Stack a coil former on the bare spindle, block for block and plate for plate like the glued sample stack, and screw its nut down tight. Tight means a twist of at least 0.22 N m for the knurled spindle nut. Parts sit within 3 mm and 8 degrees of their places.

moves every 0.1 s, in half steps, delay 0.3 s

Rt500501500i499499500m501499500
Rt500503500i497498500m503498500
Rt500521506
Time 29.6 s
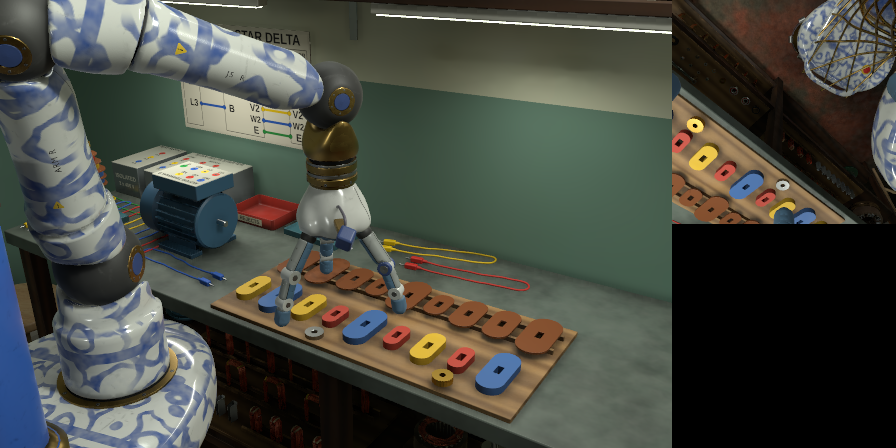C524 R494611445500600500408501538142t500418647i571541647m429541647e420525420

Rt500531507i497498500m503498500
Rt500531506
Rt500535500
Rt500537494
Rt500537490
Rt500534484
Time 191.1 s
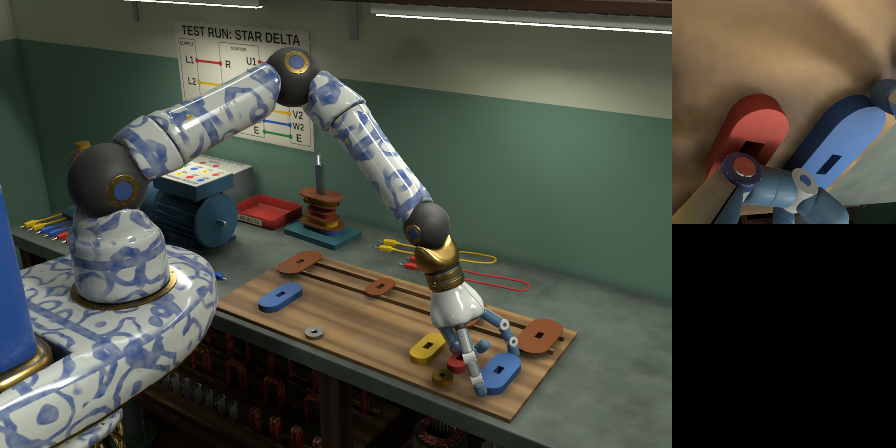C524 R551674490532592476573460445095t500527599i560534647m440534647e479563539

Rt500501502i482495501m517496501
hold
Rt500501502i483497501m516498501
hold
hold
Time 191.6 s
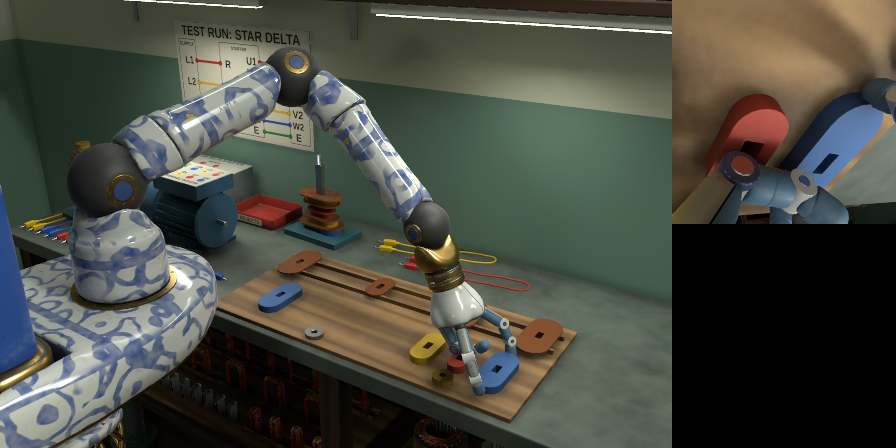C524 R551674490532592476573460445091t500528600i559530646m441531646e479563539

hold
R500490500
R498476502
R493460511
R487448526500498500500
R476444549500492500500
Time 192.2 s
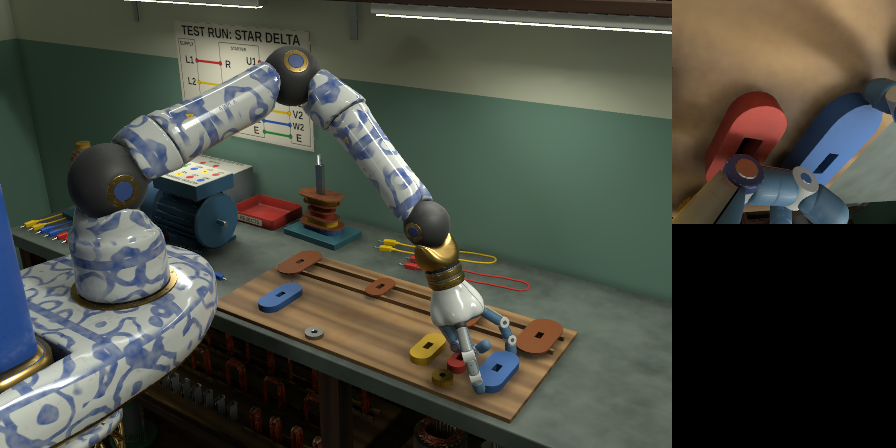C524 R551672491532592476573460445092t500529602i559530646m441531646e478561539

R464446569500484500500
R458452584498478500500e434450537
R455458590498472500500e430452533
R453464595500468500500e434452520
R453468593500466500500
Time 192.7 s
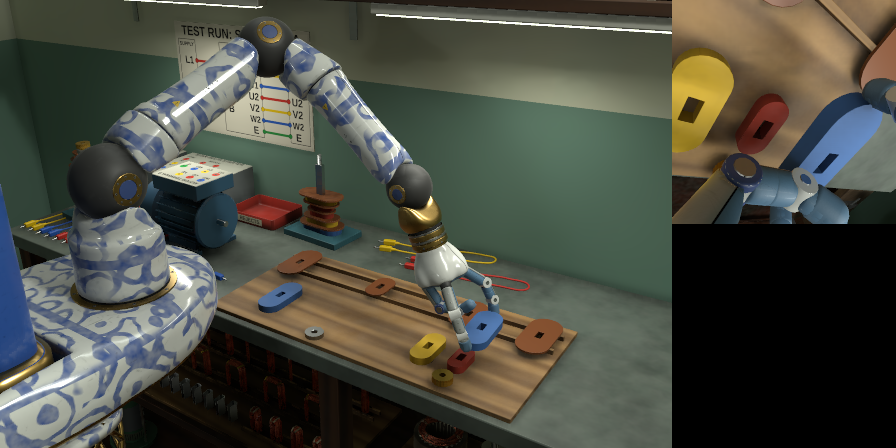C524 R544658505535591479578459453092t500529602i559530646m441531646e465548546

R453470595500466500500
R453472595500466500500
R451470595500464500500
R451470595500466500500
R453470595500466500500
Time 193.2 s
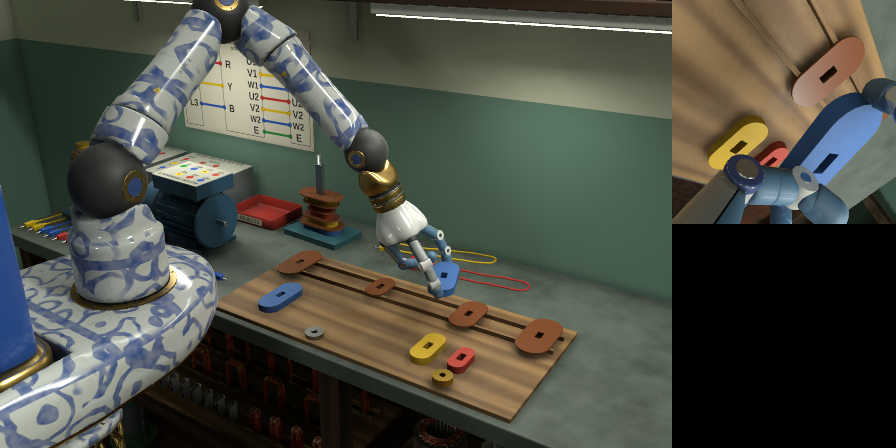C524 R531649531541591491589458479092t500528602i559530646m441531646e448536549

R456470596500466500500
R453470595500466500500e444484505
R453472595500466500500e446486505
R453472595500466500500e454486500
R455470594502464500500e457488497
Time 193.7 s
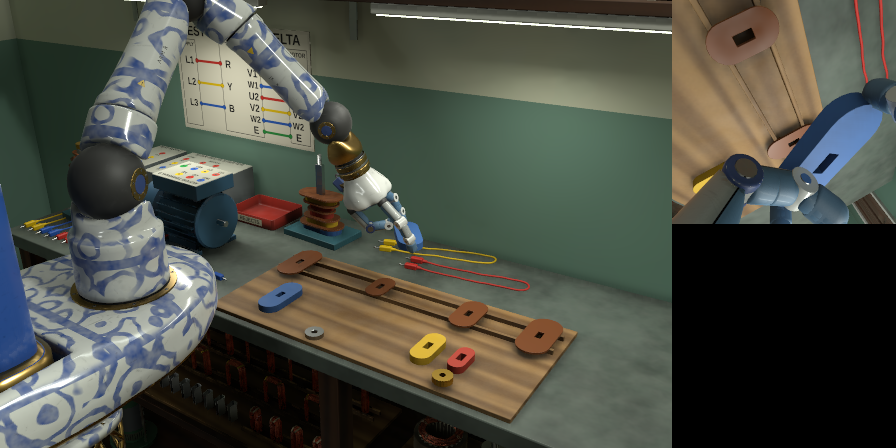C524 R518641556542591504590458509092t500529602i559530646m441531646e432529550

R454468597502464500500e461490497
R455470594502466498500
R455470594502466498500
R453470595500466500500
R454470597500466500500
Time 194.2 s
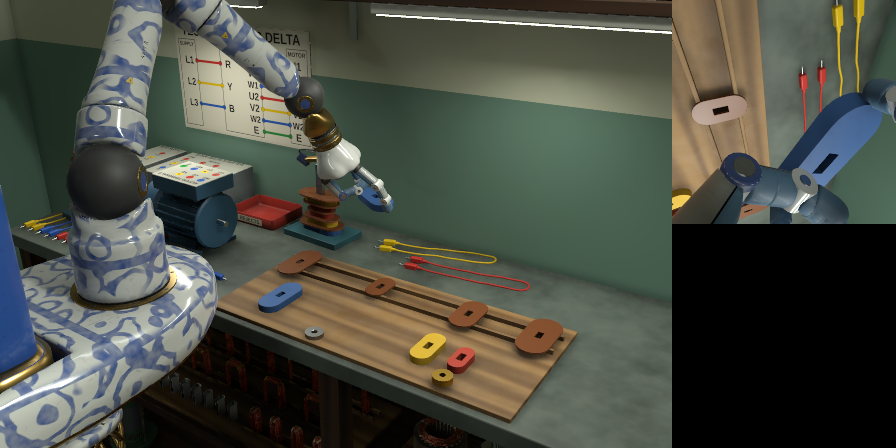C524 R506633582540590517582457536092t500529602i559530646m441531646e421526550

R454470597502466500500
R455470594502468500500
R457470590502472500500
R458472586502478500500
R465476575502486500500e480518519
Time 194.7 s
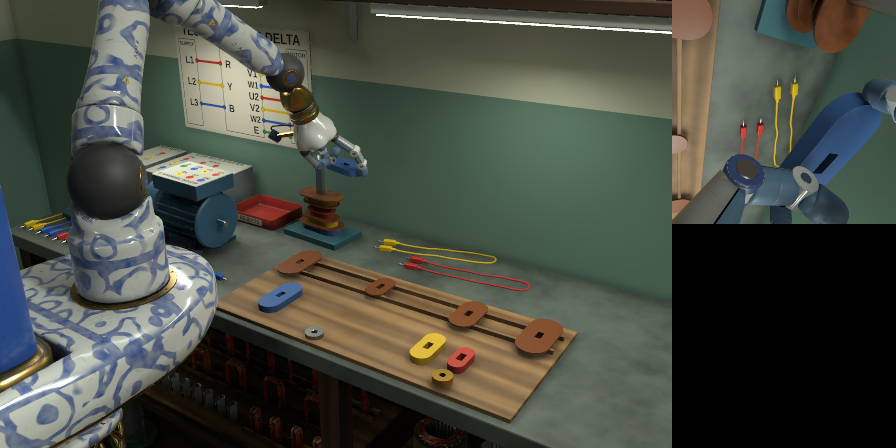C524 R495626605534590528569456558092t500529602i559530646m441531646e416526550

R472480562
R476484549502498500500
R484488534502498500500
R490492519
R495496509
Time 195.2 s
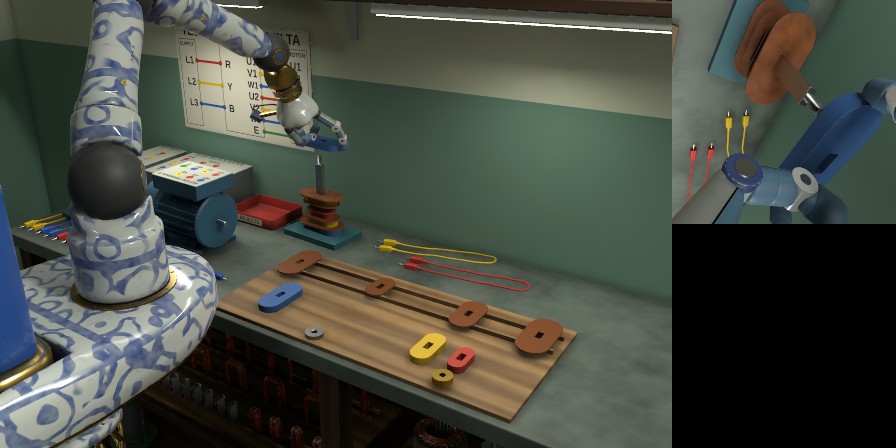C524 R484619627530590532560456567092t500529602i559530646m441531646e410531555

hold
R500500500
hold
hold
R502504498
R501510496502498500500
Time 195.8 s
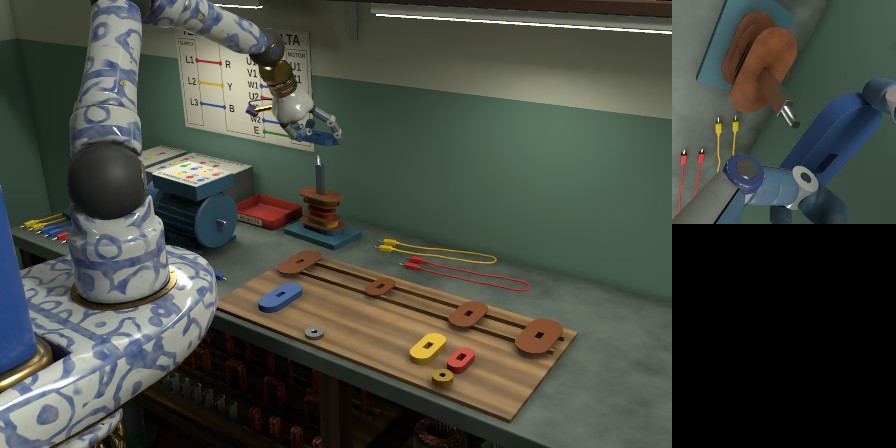C524 R483618630530590533560455567092t500528602i559530646m441531646e410531556

R501520496
R502526498
R500526500
R500522498
R500516498
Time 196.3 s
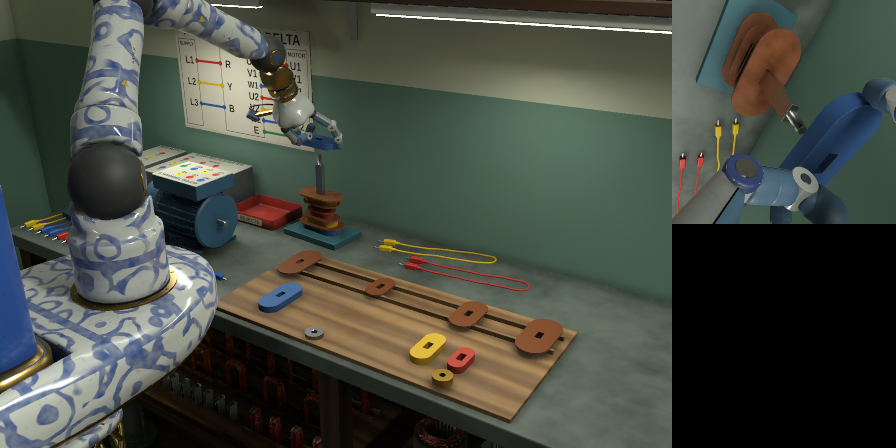C524 R483622629530589534559455567092t500529602i559530646m441531646e411532556

R500514500
R500508500
hold
hold
hold
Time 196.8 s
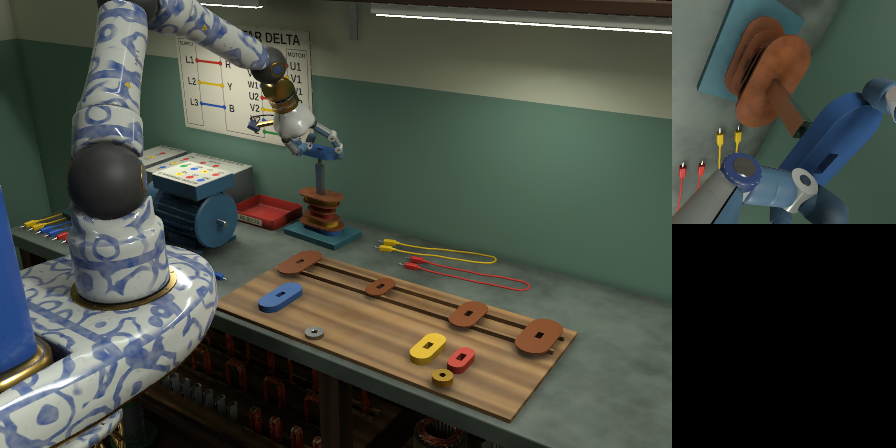C524 R483627629529589534559455567092t500529602i559530646m441531646e412533558

R500508500
R500518500
R500526500
R500530500
R500538500
R500550500
